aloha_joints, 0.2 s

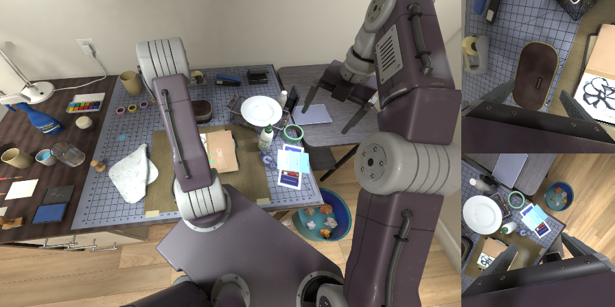R joints -33 41 34 0 105 33, 437 54 329, 0 0 -100, 0 -100 0, 110. L joints 55 38 95 5 29 -101, 351 584 103, 21 23 -95, -63 -71 -31, 110. Torso joints 585. Camera -6 45 727, 40 32 -86, 62 -78 0
[0.959, 0.672, 1.659, 0.085, 0.499, -1.756, 1.00, -0.569, 0.709, 0.600, 0.000, 1.832, 0.568, 1.00, 0.585]

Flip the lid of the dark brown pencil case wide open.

[0.952, 0.688, 1.638, 0.128, 0.474, -1.847, 1.00, -0.569, 0.707, 0.604, 0.000, 1.831, 0.568, 1.00, 0.585]
